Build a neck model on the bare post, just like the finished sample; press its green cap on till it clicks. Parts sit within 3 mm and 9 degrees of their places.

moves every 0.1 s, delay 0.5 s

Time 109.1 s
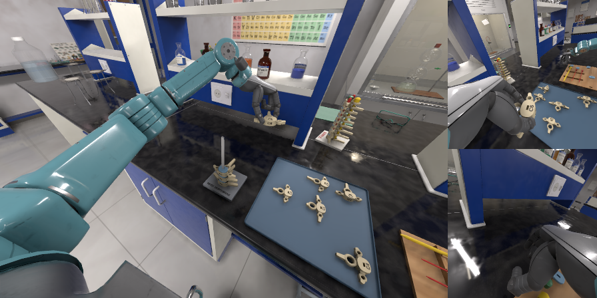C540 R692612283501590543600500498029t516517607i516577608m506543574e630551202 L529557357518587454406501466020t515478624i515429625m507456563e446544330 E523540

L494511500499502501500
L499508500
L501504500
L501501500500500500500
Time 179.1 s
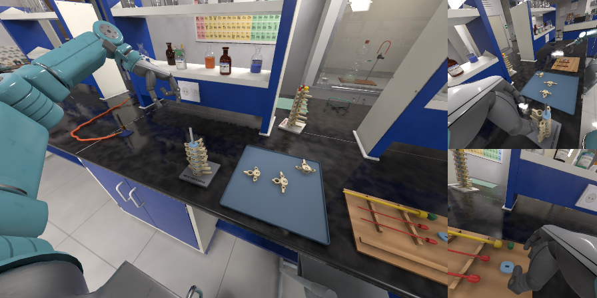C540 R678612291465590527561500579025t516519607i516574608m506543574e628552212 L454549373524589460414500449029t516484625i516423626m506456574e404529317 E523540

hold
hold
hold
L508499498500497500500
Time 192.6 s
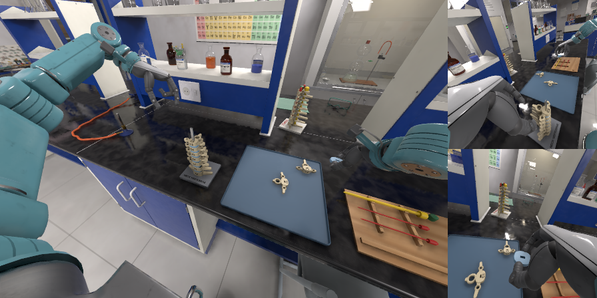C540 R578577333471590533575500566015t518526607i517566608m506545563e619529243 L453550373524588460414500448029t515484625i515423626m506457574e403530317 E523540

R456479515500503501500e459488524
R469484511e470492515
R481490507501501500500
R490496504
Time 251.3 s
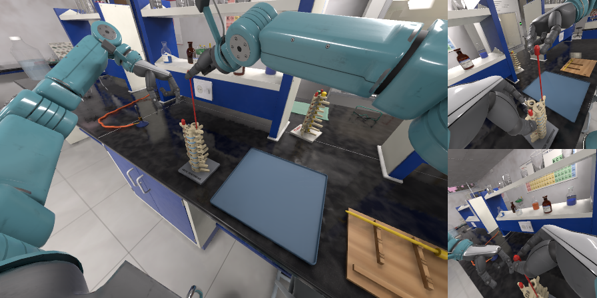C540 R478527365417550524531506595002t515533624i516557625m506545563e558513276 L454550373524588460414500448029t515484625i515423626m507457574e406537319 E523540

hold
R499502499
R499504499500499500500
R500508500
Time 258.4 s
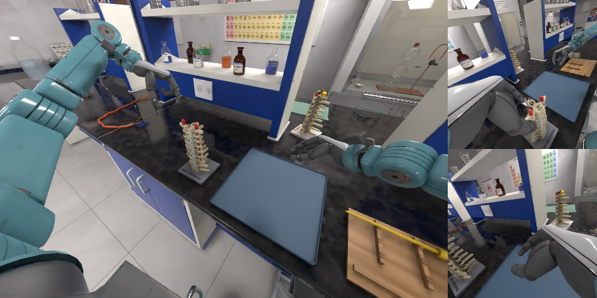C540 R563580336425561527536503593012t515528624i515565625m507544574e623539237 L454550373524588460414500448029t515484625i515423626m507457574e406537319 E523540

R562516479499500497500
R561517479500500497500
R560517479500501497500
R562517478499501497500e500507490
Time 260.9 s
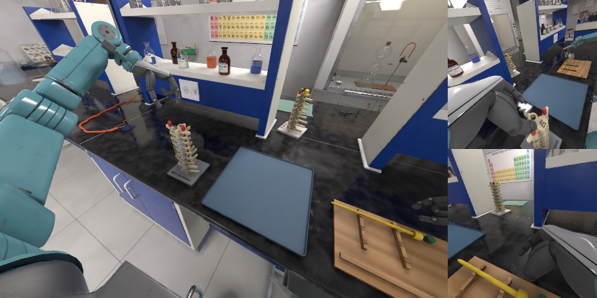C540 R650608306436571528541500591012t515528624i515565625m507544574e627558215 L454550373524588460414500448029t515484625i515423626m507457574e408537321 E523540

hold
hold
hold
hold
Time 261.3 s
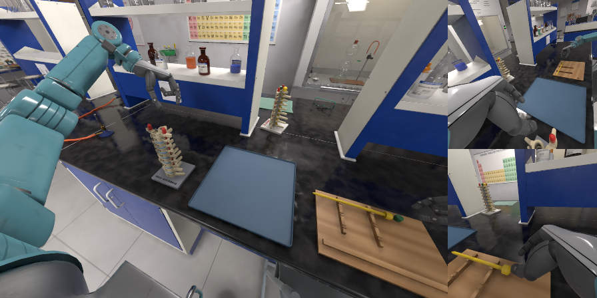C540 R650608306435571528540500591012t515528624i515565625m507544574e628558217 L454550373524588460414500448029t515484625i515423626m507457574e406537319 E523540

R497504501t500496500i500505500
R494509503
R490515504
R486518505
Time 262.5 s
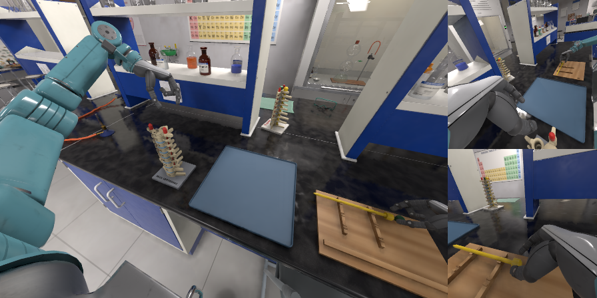C540 R641620309435571528540500592018t515524624i515570625m507544574e626564217 L454550373524588460414500448029t515484625i515423626m507457574e406537319 E523540

hold
hold
R500501500t500504500i499495500
R500502501
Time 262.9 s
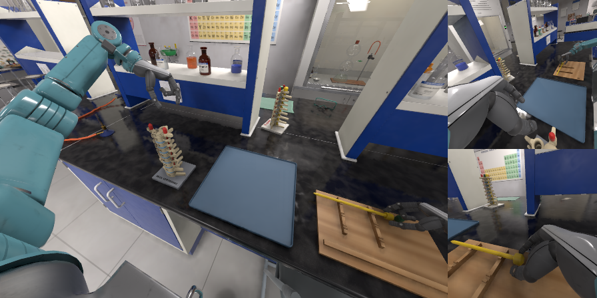C540 R641624310435571528540500591018t515524624i515570625m507544574e625567218 L454550373524588460414500448029t515484625i515423626m507457574e406537319 E523540

Rt500504500i500495500
R500500500t500504500i501494500
Ri501494500
Rt500501501i500499500
Rt500502499i500496498
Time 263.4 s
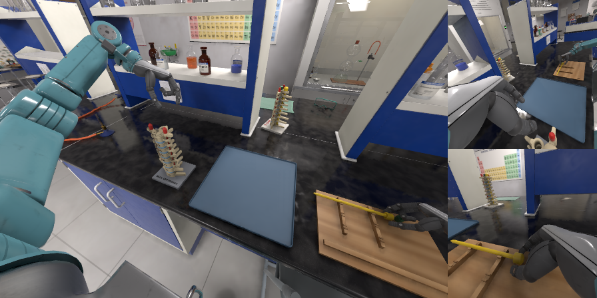C540 R641624310436571528540500591014t515527624i515567626m507544574e625567218 L454550373524588460414500448029t515484625i515423626m507457574e406537319 E523540

R500499500t501507498i501492497m500500497
R499490499t501510497i502489497
R499479499m500500497
R500466500m500500497
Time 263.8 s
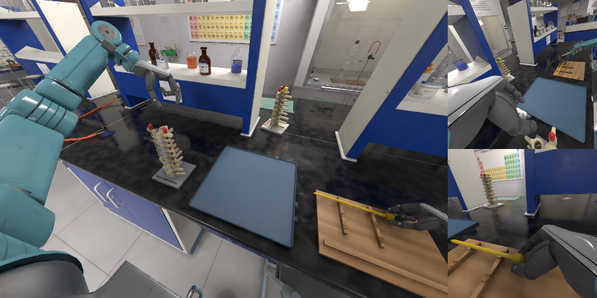C540 R641624310436571528540500591010t515529625i515564626m507544574e625567218 L454550373524588460414500448029t515484625i515423626m507457574e406537319 E523540

R499457502m500500497
R496454502501499499500m500500497
R491454503501497497500m500500497
R480452506502492492500
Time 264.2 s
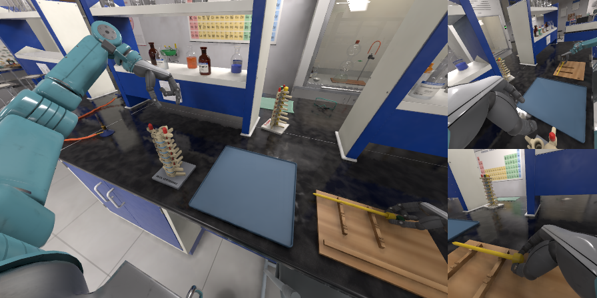C540 R640620309436571528540500591008t515530624i516562625m507544571e626565216 L454550373524588460414500448029t515484625i515423626m507457574e406537319 E523540

R469450509504488487500m500500497
R459448511506486483500
R452447512506484481500m500500497
R450447513506483481500
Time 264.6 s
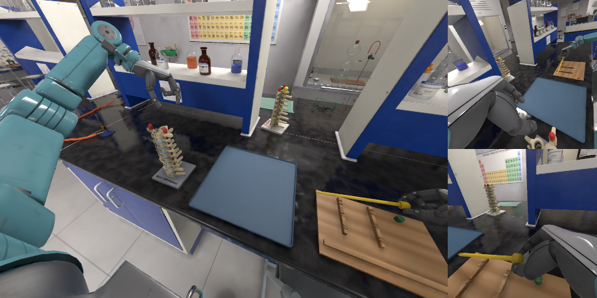C540 R639601310437572528539499592008t515530624i516562625m507544568e629556211 L454550373524588460414500448029t515484625i515423626m507457574e406537319 E523540

R450449513506483481500e499480517
R451450513506483481500e498478522
R451449513506483481500e496477526
R451451513506483481500
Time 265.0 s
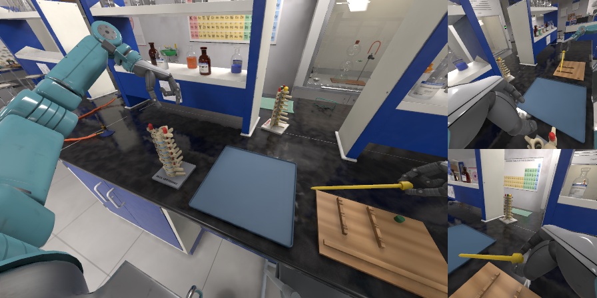C540 R623580315451584522518485597008t515530624i516562625m507544564e630548210 L454550373524588460414500448029t515484625i515423626m507457574e406537319 E523540

R451450513506483480500
R450451513506483480500
R450451513506484481500
R451451513507484481500e475464537
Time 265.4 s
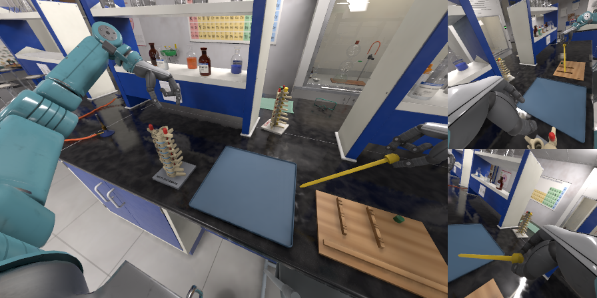C540 R603558320472594520488476596008t515530624i516562625m507544563e629539219 L454550373524588460414500448029t515484625i515423626m507457574e406537319 E523540

R451451512507483480500e470460534
R451451511506483480500t502510497i501491497m500501499
R450453511506484480500
R451454511506484481500
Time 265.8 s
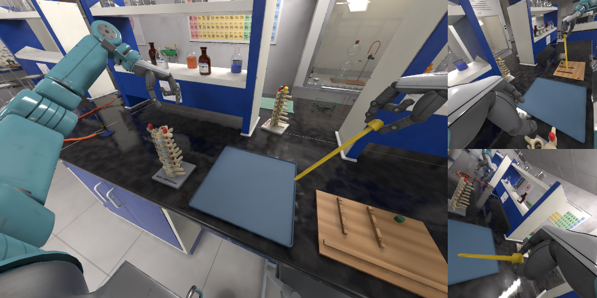C540 R582537326495597524457476587008t515530624i516562625m507544563e623527235 L454549373524588460414500448029t515484625i515423626m507457574e406537319 E523540

R455455511506485482500
R465464509505488486500
R475475506504492490500
R486486504503495494500
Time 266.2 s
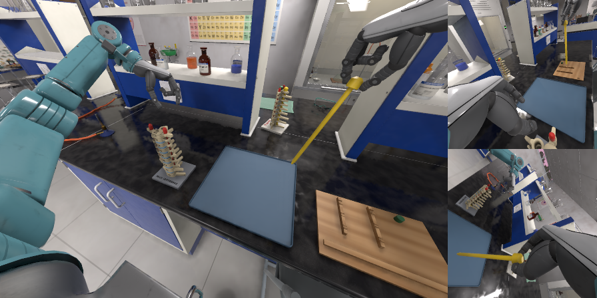C540 R562516332517593534432486572008t515530624i516562625m507545562e608511250 L454550373524588460414500448029t515484625i515423626m507457574e406537319 E523540

R493492502502497497500
hold
R499499501
hold
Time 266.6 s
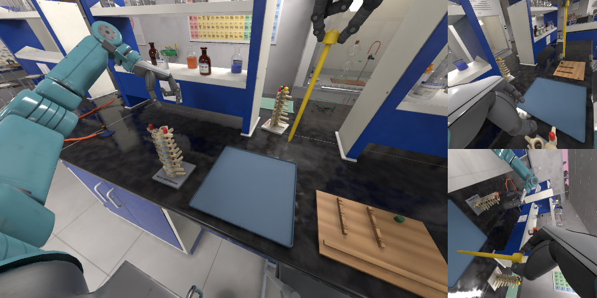C540 R547500336529585544418498557008t516530624i516562625m507545562e590499257 L454550373524588460414500448029t515484625i515423626m507457574e406537319 E523540

R500500500
B500501501
B501508504
R500500500500500499500 B501520510
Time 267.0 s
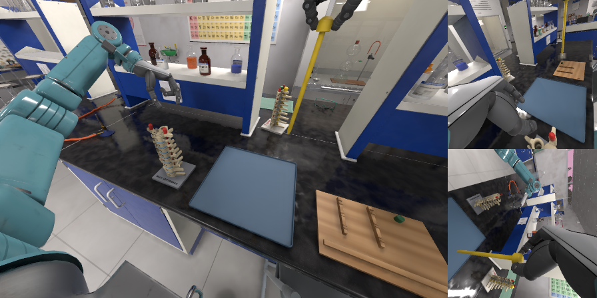C540 R545498337530583546417500555008t516530624i516562625m507545562e588498258 L454550373524588460414500448029t515484625i515423626m507457574e406537319 E523540

B502534517
B503546523
R495500502 B503554527
B503558529
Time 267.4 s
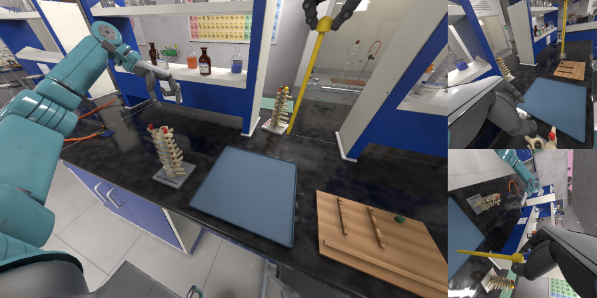C540 R545498337530583546417499555008t516530624i516562625m507545562e587498259 L454549373524588460414500448029t515484625i515423626m507457574e405537320 E523540

B503558529
B503554527
B503546524
B502535519
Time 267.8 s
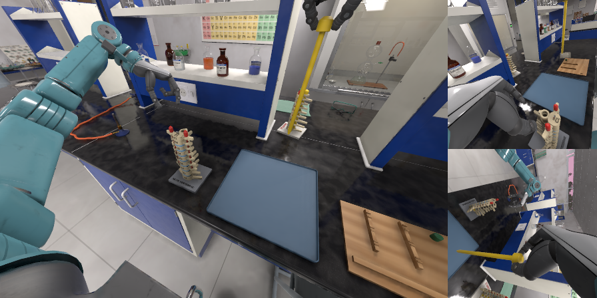C540 R545498337531583546416500555008t516530624i516562625m507545562e587498258 L454550373524588460414500448029t515484625i515423626m507457574e406537319 E523540

B501522512
B501509504
R504500498500500501500
hold
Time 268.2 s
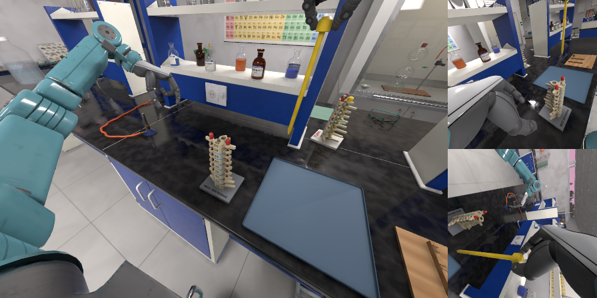C540 R545498337531583546417501555008t516530624i516562625m507545562e588498258 L454550373525588460414500448029t515484625i515423626m507457574e407537319 E523540

R501500500
hold
hold
hold
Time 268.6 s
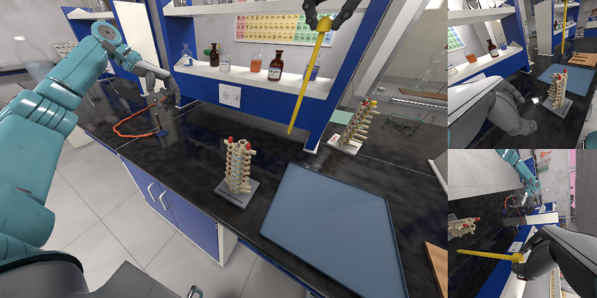C540 R545498337531583546417500555008t516530624i516562625m507545562e588498258 L454550373525588460414500448029t515484625i515423626m507457574e406537319 E523540

hold
R490500503
R478501507
R459502511
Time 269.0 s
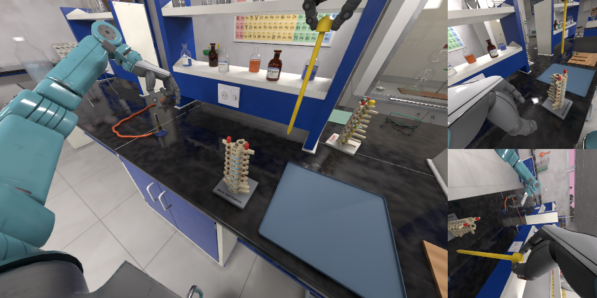C540 R545498337530583546417500555008t516530624i516562625m507545562e588498258 L454550373524588460414500448029t515484625i515423626m507457574e406537319 E523540

R445503514
R442503514e450488507
R449503512e454486500
R467505507e471490497
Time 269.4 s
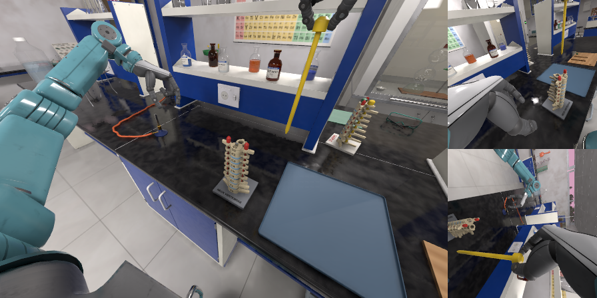C540 R541498338530584546417500555008t516530624i516562625m507545562e584497260 L454550373524588460414500448029t515484625i515423626m507457574e406537319 E523540

R484509504e490496498
R496513502e504500499
R499515500
R500513500
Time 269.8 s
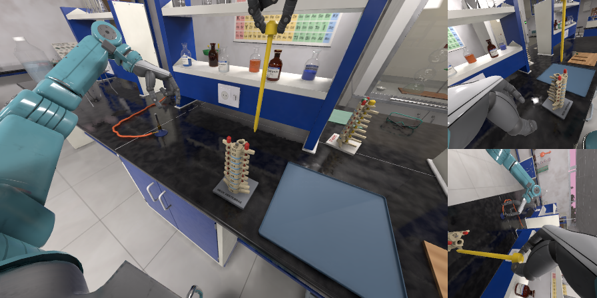C540 R518500344531584545417501555008t516530624i516562625m507545562e564493263 L454550373524588460414500448029t515484625i515423626m507457574e406537319 E523540

R500509500
R501507500
R501505500
hold
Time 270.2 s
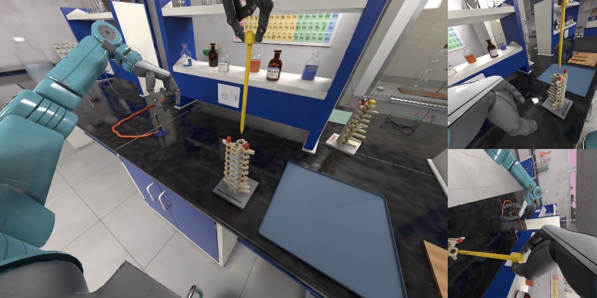C540 R514505345531583546417500555008t516530624i516562625m507545562e563493263 L454550373524588460414500448029t515484625i515423626m507457574e406537319 E523540

hold
hold
hold
hold
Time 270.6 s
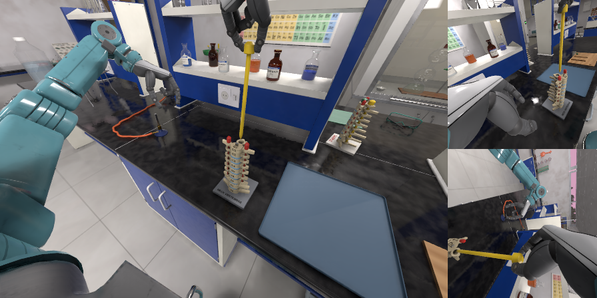C540 R514508345530583546417500555008t516530624i516562625m507545562e566494263 L454550373524588460414500448029t515484625i515423626m507457574e406537319 E523540

hold
hold
R501504502
R501509504501500499500
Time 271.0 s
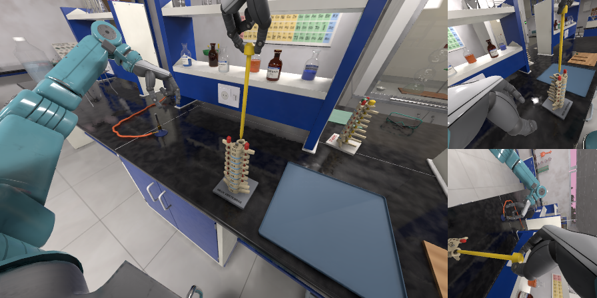C540 R514508345530583546417500555008t516530624i516562625m507545562e566494263 L454550373524588460414500448029t515484625i515423626m507457574e406537319 E523540

R501512503
R501511501
R500507500
R499504500
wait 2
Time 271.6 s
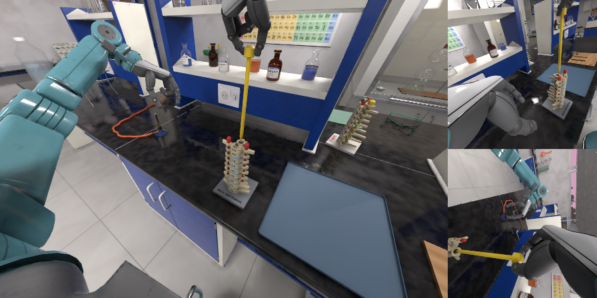C540 R514511346531583547417500555008t516530624i516562625m507545562e567495264 L454550373524588460414500448029t515484625i515423626m507457574e406537319 E523540

hold
R500501500
R499503501
R499507501
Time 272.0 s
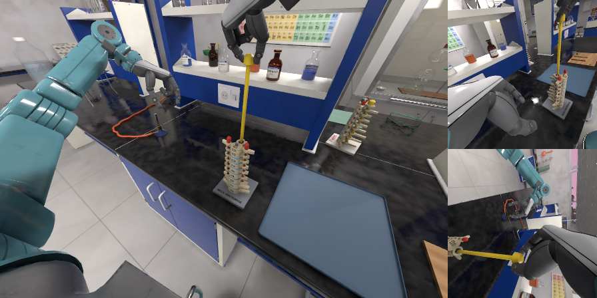C540 R514513346531583547417500555008t516530624i516562625m507545562e568495264 L454550373524588460414500448029t515484625i515423626m507457574e406537319 E523540

R499513500
R500520500e509503500
R500526500e510504501
R500530500e511507502
R500532500500500501500e511509503
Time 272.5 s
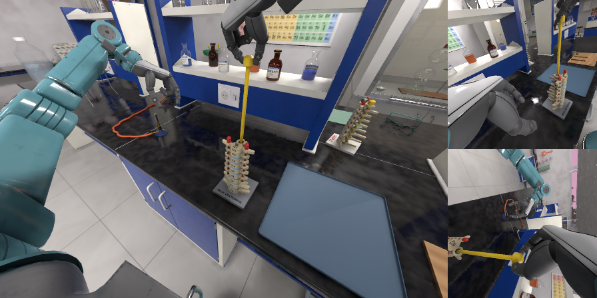C540 R514514347531583547417500555008t516530624i516562625m507545562e568496265 L454550373524588460414500448029t515484625i515423626m507457574e406537319 E523540

R501533500e510509503
R500533499
R500533499t500509498
R500533499
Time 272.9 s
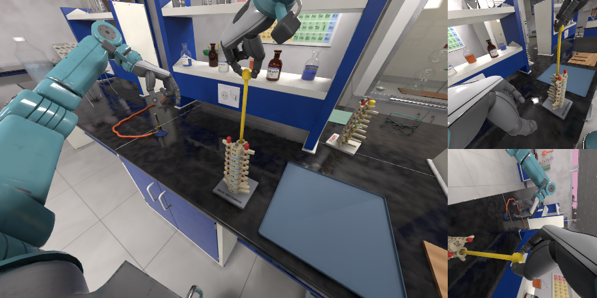C540 R514524347531583547417500555008t516530624i516562625m507545562e572498265 L454550373524588460414500448029t515484625i515423626m507457574e406537319 E523540

R500532500
R501533500
R501533500e502508504
R501533500
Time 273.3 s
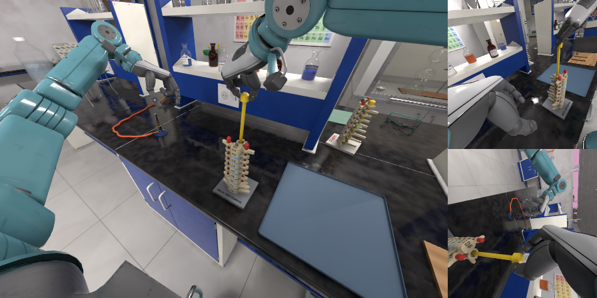C540 R514538347530583547417499555008t516530624i516562625m507545562e576502267 L454550373524588460414500448029t515484625i515423626m507457574e406537319 E523540

R500531500
R499529500
R499521500
R499513500
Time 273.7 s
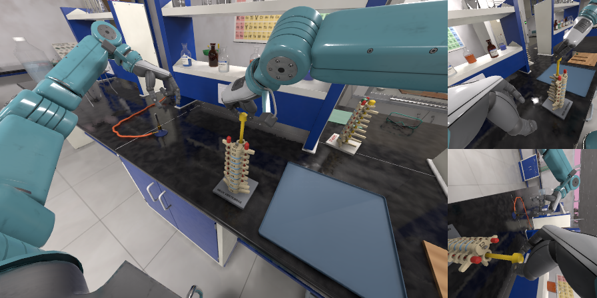C540 R514552346531583547417499555009t515530624i516562625m507545562e578507269 L454550373524588460414500448029t515484625i515423626m507457574e406537319 E523540

R499507500
R500505500
R500503500
hold
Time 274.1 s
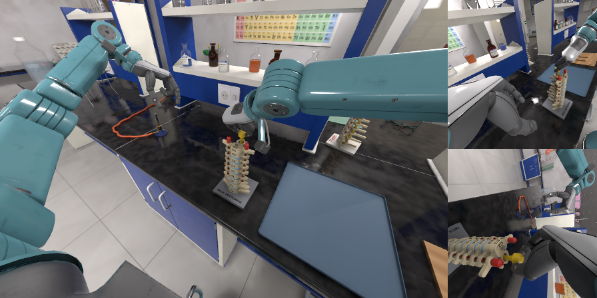C540 R514565347530583547417499555009t515530624i516562625m507545562e578512271 L454550373524588460414500448029t515484625i515423626m507457574e406537319 E523540

hold
R501499500
R501498500
R501498499
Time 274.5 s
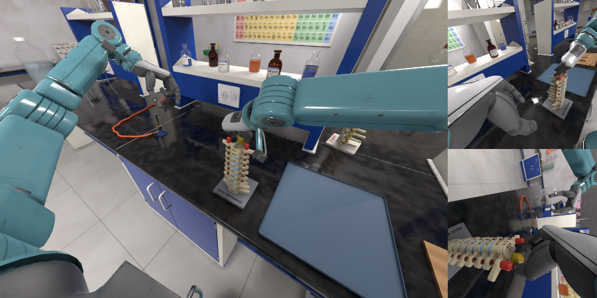C540 R514568347530583547417499555009t515530624i516562625m507545562e578513272 L454550373524588460414500448029t515484625i515423626m507457574e406537319 E523540

hold
R500501499
R500502500
R500502500
hold
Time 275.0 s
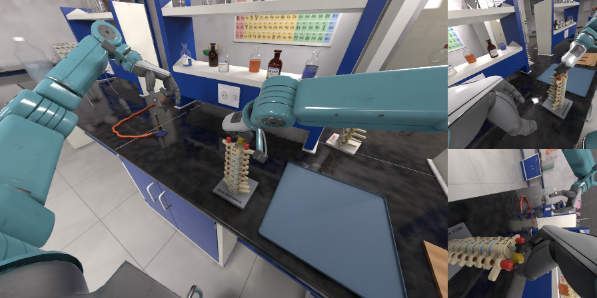C540 R514568347530583547417499555009t515530624i516562625m507545562e579512271 L454550373524588460414500448029t515484625i515423626m507457574e406537319 E523540

hold
Rt502510498
Rt502508498i501493498
Rt500503499i500498499
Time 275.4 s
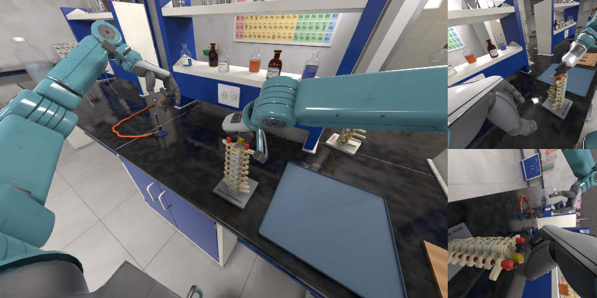C540 R514568346530583547417499555009t515530624i516562625m507545562e579513271 L454550373524588460414500448029t515484625i515423626m507457574e406537319 E523540

R500500500t500499500i500501500
Rt500498500i500501500
Rt500498500i500501500
Rt500498500i500502500
R500498499t500496500i500505500m500500502
R498492497i500505500m500499506
R497484494500501500500i500504500m500500507
R499476488500503500500t501499500m499500506e500482491
R505472483500506502500m499500506e504478487
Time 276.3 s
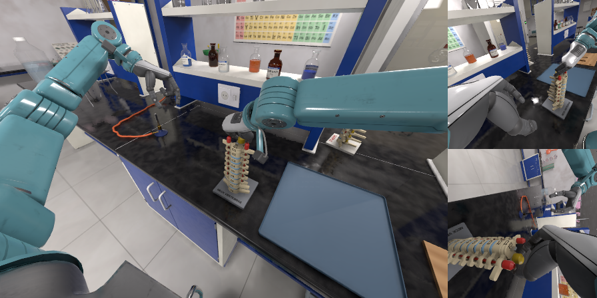C540 R514568346530583547417499555013t514527624i515564625m507545562e579513271 L454550373524588460414500448029t515484625i515423626m507457574e406537319 E523540

R525480480499515504500m500499504e517481482
R545491477498523506500m500499503e528486478
R557496474498528507500e534488474
R561496472498530508500m500500501e535490471
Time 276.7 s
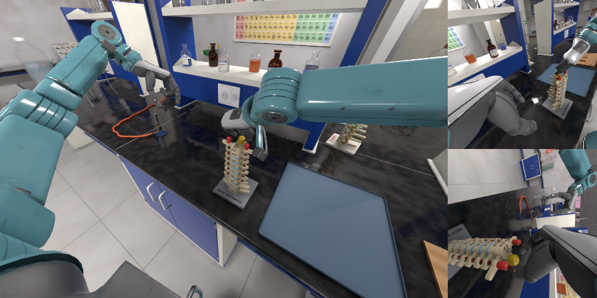C540 R514562343531583546418499557018t514524624i515570625m507544569e579508269 L454550373524588460414500448029t515484625i515423626m507457574e406537319 E523540

R562495472498531508500e534493469
R563496473498531508500e532495468
R563496474498531508500e529498468
R562496475498531508500e527500468
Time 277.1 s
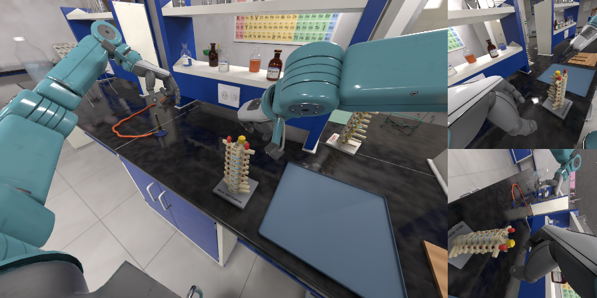C540 R530556333536586535438494578018t515524624i516570625m506543573e589502260 L454550373524588460414500448029t515484625i515423626m507457574e406537319 E523540

R562496474498531508500e525502467
R563496472498530508500e524504465
R563498471498531508500
R562501472498531507500
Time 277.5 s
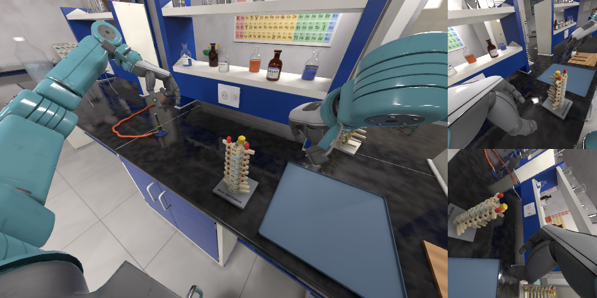C540 R556554320536592517479490597018t515524624i516570625m506543574e603500246 L454550373524588460414500448029t515484625i515423626m507457574e406537319 E523540

R562505472499531507500
R562509471500531507500e518515467
R562513470502532507500e516517467
R562517469503532506500e516523468
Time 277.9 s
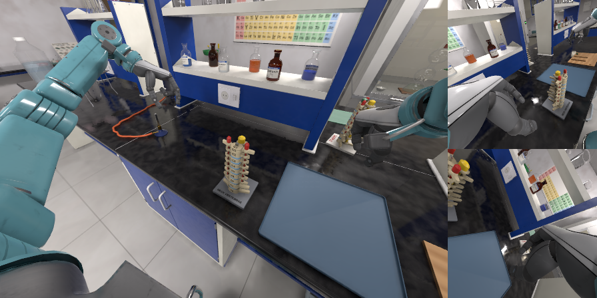C540 R582553308528596500525492597018t515524624i516570625m506543574e614502231 L454550373524588460414500448029t515484625i515423626m507457574e406537319 E523540

R560523470504532505500e514526471
R559527472505531504500e511526474
R558530474506531503500e509526476
R557531474506531502500e507525479
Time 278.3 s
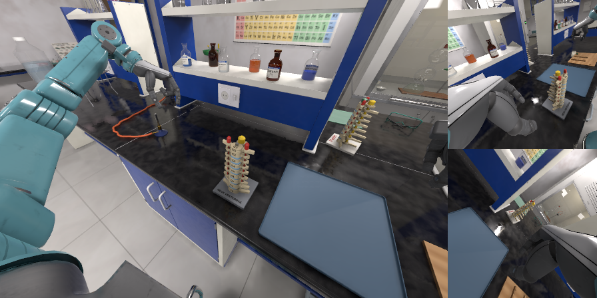C540 R608556295515599492565497576018t515524624i516570625m506543574e622509217 L454550373524588460414500448029t515484625i515423626m507457574e406537319 E523540

R556533475507531501500
R556534476507531500500
R556533475507530500500
R556532474507530499500
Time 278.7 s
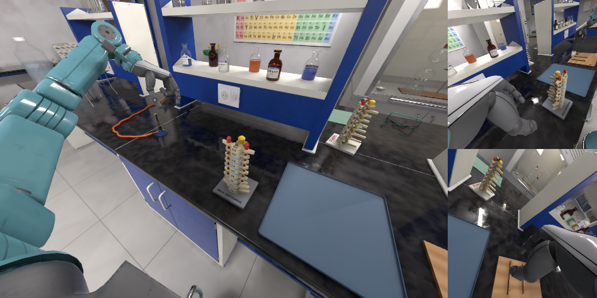C540 R632567283504600495592498538018t515524624i516570625m506543574e627520204 L454550373524588460414500448029t515484625i515423626m507457574e406537319 E523540

R554533473507531497500
R553535473507531496500
R553535473507530496500
R553534474506530496500
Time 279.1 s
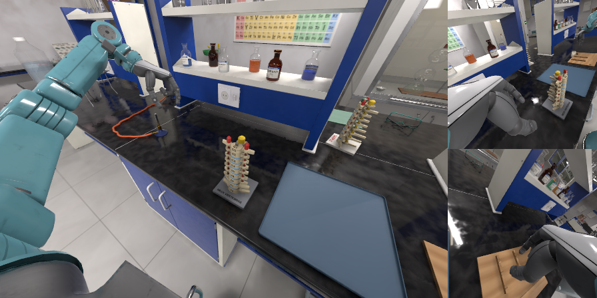C540 R656581272502600505600499494018t515524624i516570625m506543574e629530198 L454550373524588460414500448029t515484625i515423626m507457574e406537319 E523540

R551531475506530496500
R547529478506527496500
R535526483505520496500
R522523489503512497500
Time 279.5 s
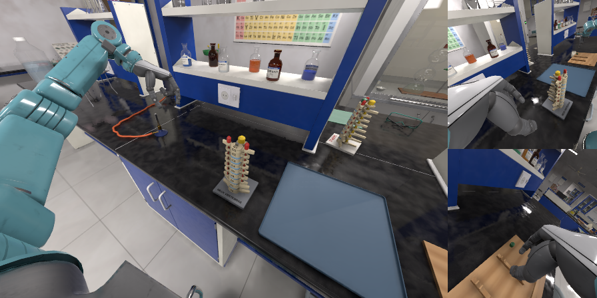C540 R679595261509599513587498450018t515524624i516570625m506543574e630535199 L454550373524588460414500448029t515484625i515423626m507457574e406537319 E523540

R511517494501506498500
R503512498
R500506500
hold
